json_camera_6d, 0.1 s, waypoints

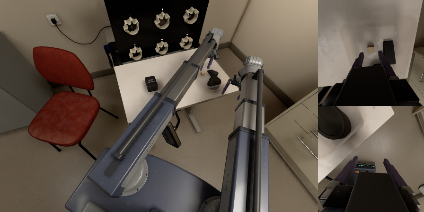R 432 -65 862, 0 55 84, 90 37 -24, 80. L 315 -262 991, 0 55 84, 96 -23 15, 45. Camera 1475, 0 -55 -84
{"right": {"position": [0.432, -0.065, 0.862], "rotation": [0.439, -0.752, 0.492, 0.898, 0.368, -0.241], "gripper": 0.080}, "left": {"position": [0.315, -0.262, 0.991], "rotation": [-0.274, -0.806, 0.525, 0.962, -0.229, 0.150], "gripper": 0.045}}

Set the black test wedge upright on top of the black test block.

{"right": {"position": [0.432, -0.065, 0.862], "rotation": [0.439, -0.752, 0.491, 0.898, 0.368, -0.241], "gripper": 0.080}, "left": {"position": [0.319, -0.262, 0.991], "rotation": [-0.272, -0.805, 0.527, 0.962, -0.231, 0.145], "gripper": 0.045}}
